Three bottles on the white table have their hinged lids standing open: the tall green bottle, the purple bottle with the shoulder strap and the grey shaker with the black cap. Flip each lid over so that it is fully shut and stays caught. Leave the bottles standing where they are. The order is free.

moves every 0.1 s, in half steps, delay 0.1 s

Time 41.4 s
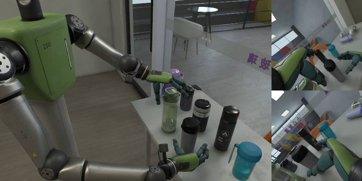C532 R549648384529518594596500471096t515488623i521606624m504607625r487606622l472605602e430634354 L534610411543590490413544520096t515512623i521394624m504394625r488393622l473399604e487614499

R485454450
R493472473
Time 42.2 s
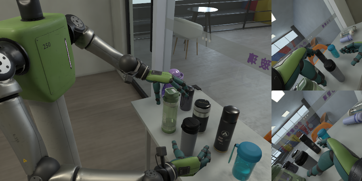C532 R546640376528518594596500471096t515488623i521606624m504607625r487606622l472605602e426633345 L534610411543590490413544520096t515512623i521394624m504394625r488393622l473399604e487614499

hold
hold
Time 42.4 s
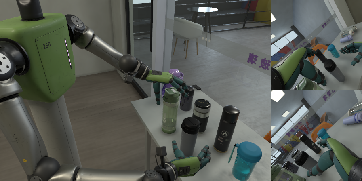C532 R546640376528518594596500471096t515488623i521606624m504607625r487606622l472605602e426633345 L534610411543590490413544520096t515512623i521394624m504394625r488393622l473399604e487614499

hold
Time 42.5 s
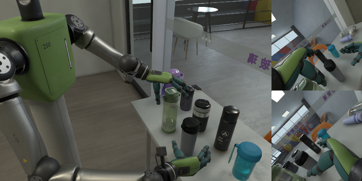C532 R546640376528518594596500471096t515488623i521606624m504607625r487606622l472605602e426633345 L534610411543590490413544520096t515512623i521394624m504394625r488393622l473399604e487614499

hold
hold
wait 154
done
